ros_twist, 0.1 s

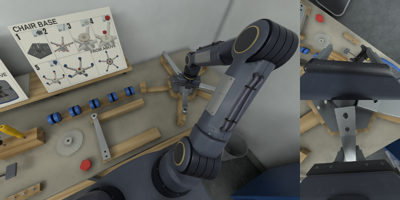R 384 -416 885, -7 5 -100, -59 -81 0, 33. L 228 423 1083, 0 0 -100, -48 88 0, 110. Base. Camera 36 -31 1508, 51 -24 -82, -43 -90 0

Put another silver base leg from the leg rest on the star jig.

right_twist: {linear: {x: -0.006, y: 0.006, z: -0.044}, angular: {x: 0.00, y: 0.00, z: 0.00}}
right_gripper: {position: 0.000}
left_twist: {linear: {x: 0.000, y: 0.000, z: 0.000}, angular: {x: 0.00, y: 0.00, z: 0.00}}
left_gripper: {position: 0.110}
cmd_vel: {linear: {x: 0.000, y: 0.000}, angular: {z: 0.00}}
